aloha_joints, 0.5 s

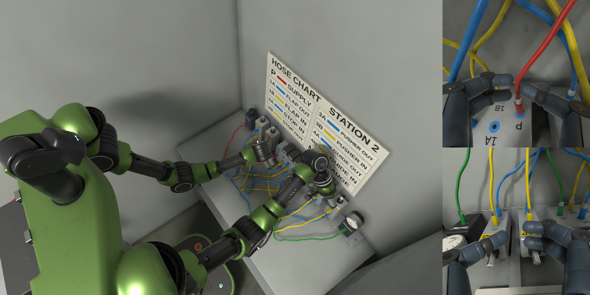R joints -10 37 71 -42 -106 -91, 685 -187 175, 9 0 -100, 0 100 0, 18, tips 0 -18 130, 12 16 131, -12 17 131. L joints -16 23 73 -36 -85 -79, 662 111 59, 26 -15 -95, 20 97 -10, 8, tips 0 13 129, 12 -12 131, -12 -12 131. Torso joints 688. Base. Camera 212 -380 1277, 22 48 -85, 83 -54 -10
[-0.279, 0.402, 1.280, -0.623, -1.476, -1.383, 0.07, 0.000, 0.013, 0.129, 0.012, -0.012, 0.131, -0.012, -0.012, 0.131, -0.177, 0.638, 1.242, -0.736, -1.851, -1.585, 0.14, 0.000, -0.018, 0.130, 0.012, 0.016, 0.131, -0.012, 0.017, 0.131, 0.688, 0.000, 0.000, 0.000]

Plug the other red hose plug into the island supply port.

[-0.275, 0.581, 1.015, -0.614, -1.609, -1.285, 0.13, 0.000, 0.017, 0.129, 0.012, -0.017, 0.131, -0.012, -0.016, 0.131, -0.177, 0.637, 1.246, -0.737, -1.852, -1.586, 0.14, 0.000, -0.019, 0.130, 0.012, 0.017, 0.131, -0.012, 0.016, 0.130, 0.688, 0.000, 0.000, 0.000]
